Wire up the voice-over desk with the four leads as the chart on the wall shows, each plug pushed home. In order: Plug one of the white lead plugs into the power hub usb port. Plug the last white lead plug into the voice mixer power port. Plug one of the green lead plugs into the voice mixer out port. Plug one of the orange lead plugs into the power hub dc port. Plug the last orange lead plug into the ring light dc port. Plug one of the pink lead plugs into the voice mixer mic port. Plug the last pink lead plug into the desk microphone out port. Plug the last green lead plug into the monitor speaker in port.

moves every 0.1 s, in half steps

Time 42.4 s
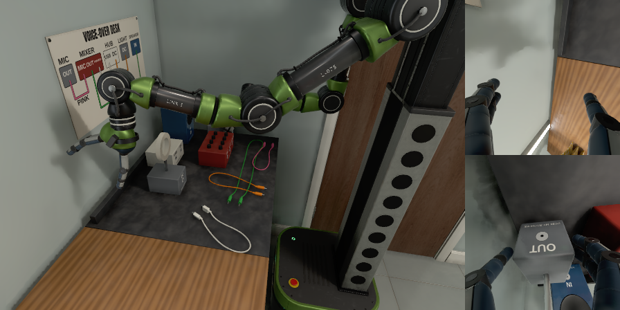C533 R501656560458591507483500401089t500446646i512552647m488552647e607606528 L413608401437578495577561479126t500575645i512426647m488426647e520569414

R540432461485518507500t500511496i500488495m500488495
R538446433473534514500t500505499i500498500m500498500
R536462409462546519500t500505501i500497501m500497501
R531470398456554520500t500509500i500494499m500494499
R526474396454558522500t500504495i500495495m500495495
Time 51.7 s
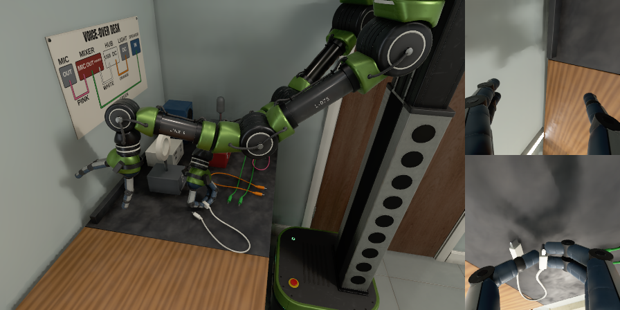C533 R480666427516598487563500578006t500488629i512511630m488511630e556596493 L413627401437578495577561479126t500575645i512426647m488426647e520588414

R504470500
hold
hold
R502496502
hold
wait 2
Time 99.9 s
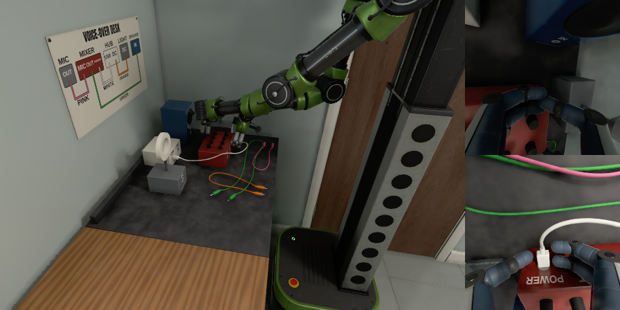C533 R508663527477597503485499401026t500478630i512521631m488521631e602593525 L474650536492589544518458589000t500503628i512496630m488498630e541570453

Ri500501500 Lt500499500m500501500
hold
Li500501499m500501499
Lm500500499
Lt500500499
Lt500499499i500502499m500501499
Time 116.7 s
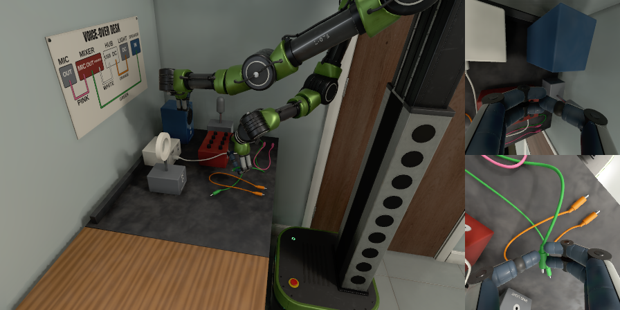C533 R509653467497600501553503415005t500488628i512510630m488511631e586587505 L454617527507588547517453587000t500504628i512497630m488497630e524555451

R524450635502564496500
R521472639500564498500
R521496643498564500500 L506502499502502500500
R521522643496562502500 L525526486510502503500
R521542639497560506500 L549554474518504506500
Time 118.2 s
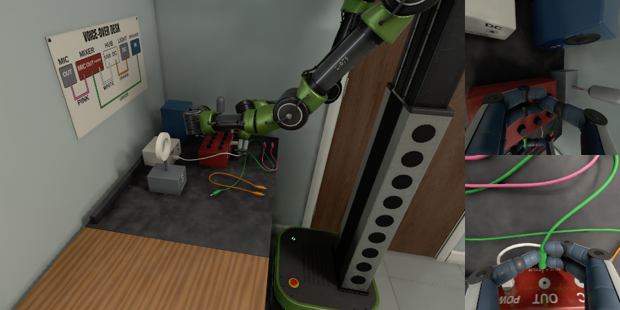C533 R515663511494600500488500401005t500488628i512510630m488511631e596592521 L472638517496576565524438575000t500504628i512497630m488497630e547579437

hold
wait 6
R490496501500498500500 L502508498
R482492500500496498500 L502518498
R474492502 L502528498
R476494502 L502532500
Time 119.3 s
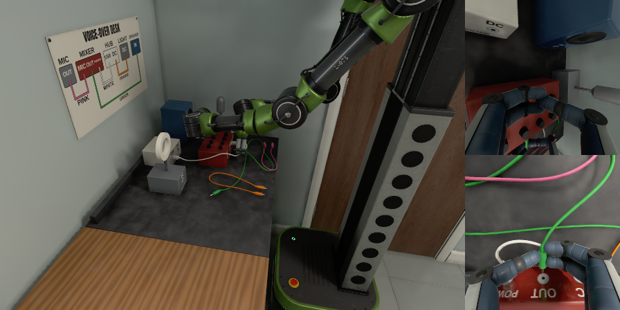C533 R512663511495600500489500401005t500488628i512510630m488511631e594591521 L472641516496576565524438575000t500504628i512497630m488497630e546578438

R480498502500498500500 L502534500
R486502503 L502532500
R490502503 L504522500
R492502501 L504514498
R490500501 L504510498
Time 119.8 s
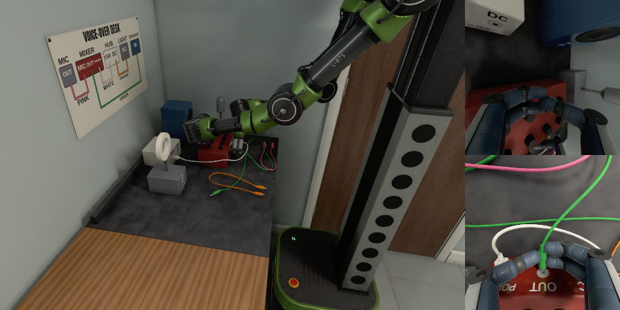C533 R509663512495600500490500400005t500488628i512510630m488511631e591591520 L472646516496576565524438575000t500504628i512497630m488497630e543576439

R492498501 L502510498
R494496501
L502504500
hold
R498498500
hold
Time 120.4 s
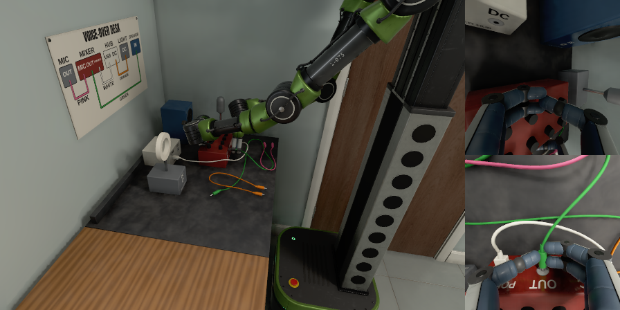C533 R508663512495600500490500400005t500489628i512510630m488511631e590590520 L472648516496576565524438575000t500504628i512497630m488497630e541575439

hold
hold
hold
L500498500
hold
hold
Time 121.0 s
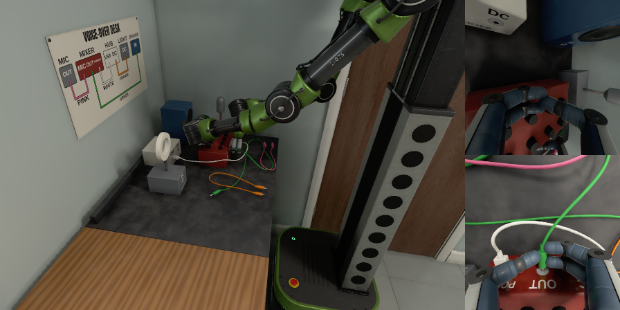C533 R508663512495600500490500400005t500489628i512510630m488511631e590590520 L472648516496576565524438575000t500504628i512497630m488497630e541575440

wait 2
L502500498
Rt500508496i500494497m500493496 L502508500t500497498i500503498m500503498
R498498500t500511493i500491495m500490494 L502516500t500495497i500504497m500504498
R494498501 L502520500
R488498501m500490494 L504518498
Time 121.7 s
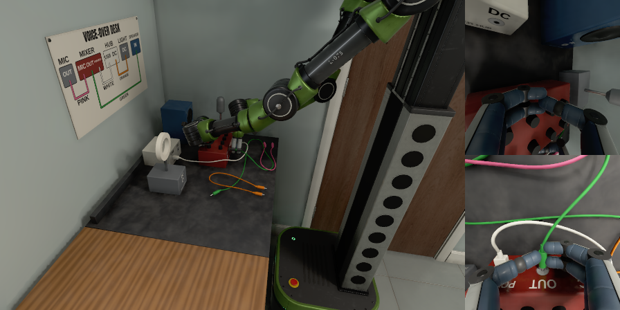C533 R508663512495600500490500400003t500490627i512510630m488510630e590590520 L472649517496576565524438574000t500503628i512497630m488499629e539573440

R484498503m500490495 L506518499t500496498i500503498
R482498502t500508496i500493496m500491495 Lm500500499
R480498502i500492496 Lt500496498m500499500
R478498504
Rt500509494i500491495m500490494 Lt500495497i500504498m500499500
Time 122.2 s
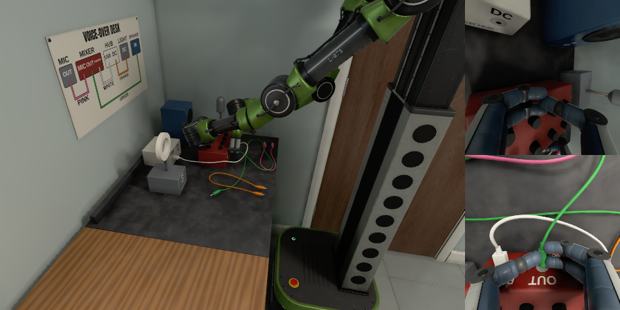C533 R506663512496600501490500400002t500491626i512509630m488510631e588590519 L472650516496577564524439575000t500504628i512497630m488501627e537571441

hold
hold
Lm500500501
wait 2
Li500503498m500499501
Rt500508496i500492496m500491495 Lt500496499i500502499m500498501
R496496500t500506497i500494497m500492496 Lt500497499
R498498500t500505498i500495497m500493496 Lt500498499i500501499m500497501
R502498498 Lt500498499i500501499m500497502
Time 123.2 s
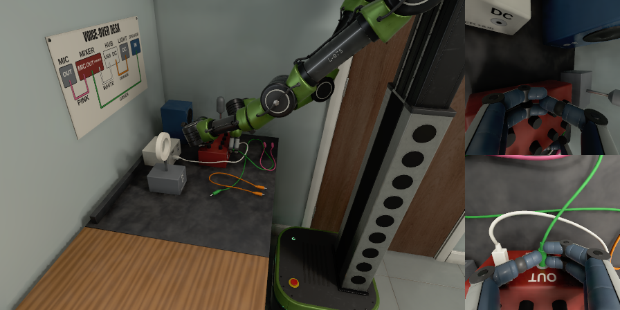C533 R506663512495600501490500400002t500491627i512509630m488510631e587590519 L472650516496577564524439575000t500504628i512497630m488502627e537571441

Rt500504498i500496498m500494497
Lt500496499i500502499m500497502
Rt500503499i500497499m500497498 L508510503
Rt500501500i500499500m500499500 L506504503t500497499
R502500500t500499500i500501500m500501500 L506494503t500498499i500501499
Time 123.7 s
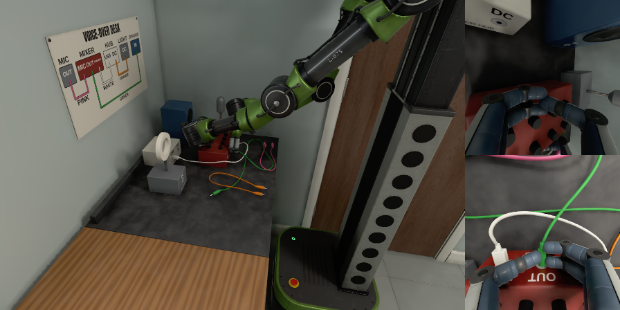C533 R506662512495600500490500400002t500490627i512509630m488510631e587590519 L471650516496577564524439575000t500504628i512497630m488501628e537572441

Rt500498500i500503500m500503500 L506482501m500497502
Rt500496500i500504500m500504500 L506476501
Rt500494500i500507500m500507500 L506476501
Rt500490501i500508500m500508500
Rt500493502 L506490499
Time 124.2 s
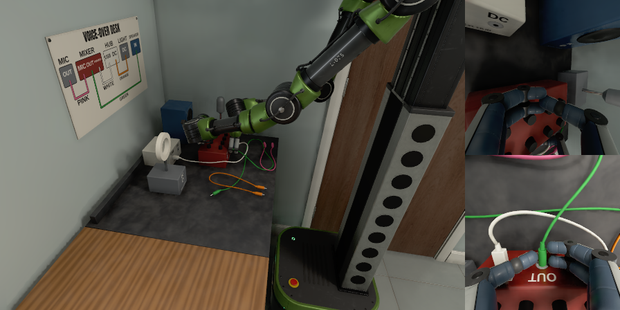C533 R506663512495600500490500400015t500483627i512516630m488516631e588590520 L472647517496576564524438575000t500504628i512497630m488498630e542576439

hold
hold
hold
hold
hold
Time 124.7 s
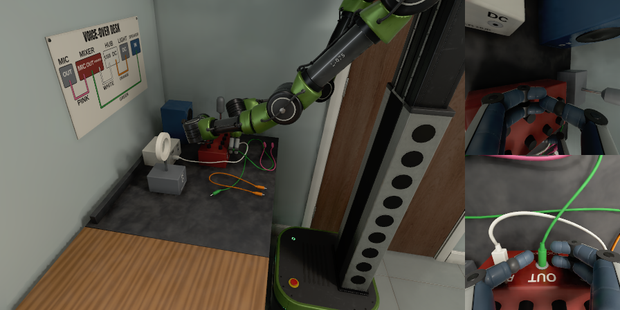C533 R506663512495600500490500400023t500479629i512519630m488520631e588590520 L472647517496576565524438575000t500504628i512497630m488498630e542576439

hold
hold
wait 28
R502496500 L502496500
R504486500 L502482500t500499500i500500499m500499500
R506472499 L504464496t500502500i500498500m500497500
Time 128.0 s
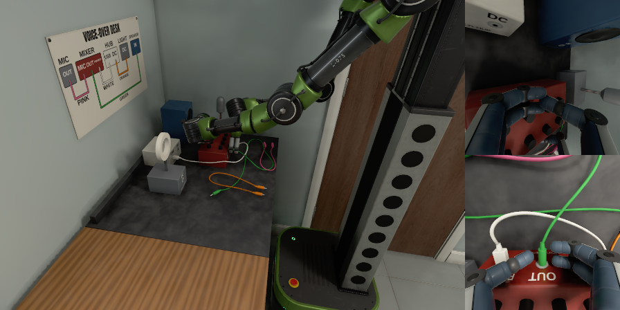C533 R506662512495600500490500400023t500479629i512519630m488520631e588590520 L472646517496576565524438575000t500504628i512496630m488497630e542576439

R508452499 L516446481496502498500t500508501i500493500m500492500
R506434503 L530442459490506495500t500505501i500496500m500495500
R494416522502506504500 L551462428481506492500t500509501i500492500m500491500
R482406545501512506500 L567490404473504491500t500504501i500496501m500495501
R472408564503518510500 L578520389465500491500t500507501i500493501m500493501
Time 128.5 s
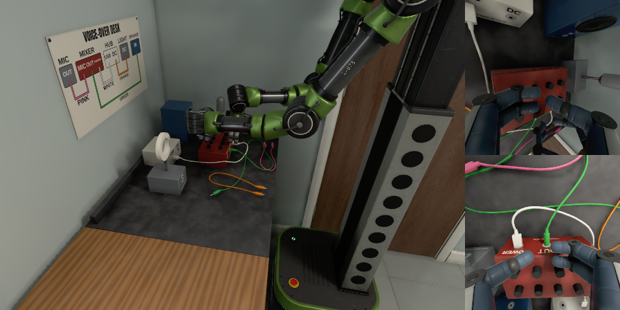C533 R505648516493600501487500401023t500479629i512519630m488520631e590590521 L479639505500582557524445580008t500513630i512488630m488488630e553583433

R470420568503520512500 L583536381461496492500t500504500i500496500
R479444552 L589544382458496494500t500505500i500494500m500495500
R489468531 L593546382458496494500i500497500
L599544383460500494500t500504500i500495500m500496500
R500494504 L603540383460502494500i500497500
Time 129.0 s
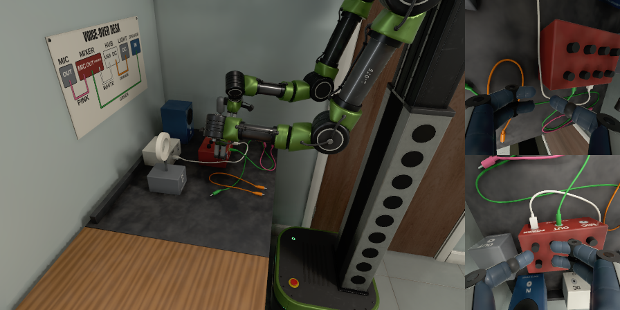C533 R501639524488599503479500402023t500479629i512519630m488520631e589590522 L496647482502594533521467592021t500519630i512482631m488482631e572591425

L607538383462504495500
L609536387463506493500
L611536388463508493500
L610534392463508493500
L599534401466504495500
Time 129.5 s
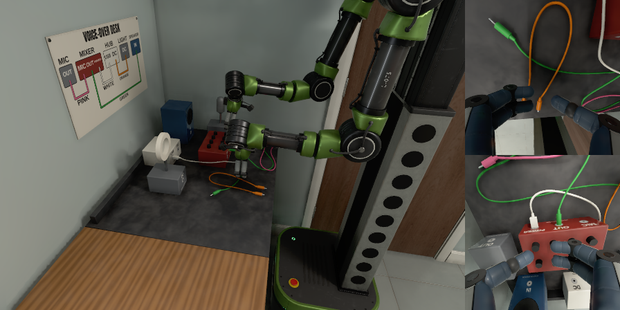C533 R501639524488599503479501402023t500479629i512519630m488520631e589590522 L517655459506599509524490597023t500521630i512480631m488481631e591594419

L584530415472502497500
L557522443480500498500
hold
hold
hold
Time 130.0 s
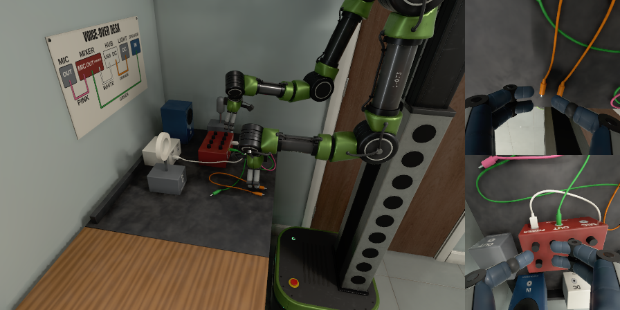C533 R501639524488599503479501402023t500479629i512519630m488520631e589590522 L525658449507600498524500597023t500521630i512480631m488481631e601593417

hold
hold
L508520501500504500500t500499500m500501500
L510542501500508500500t500497498i500502499m500502499
L512556501500508500500t500498500i500503500m500502500
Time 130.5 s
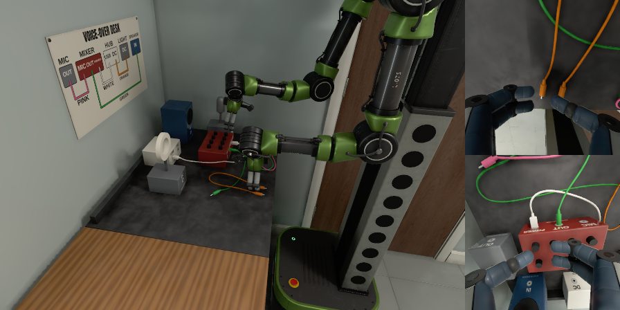C533 R501639524488599503479501402023t500479629i512519630m488520631e589590522 L526662449507600498526500597021t500519629i512481630m488482630e601593417

L510558503500508500500t500498499i500502499m500502499
L508550503t500500501i500501500m500501500
L504542502
L504534500
L502530500
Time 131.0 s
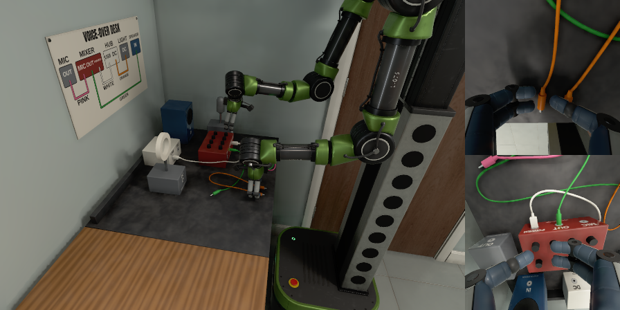C533 R501639524488599503479501402023t500479629i512519630m488520631e589590522 L527671450508600498529500596019t500519630i512482630m488483630e600593418

L502520500
L502512500
hold
Lt500496501i500505500m500505500
hold
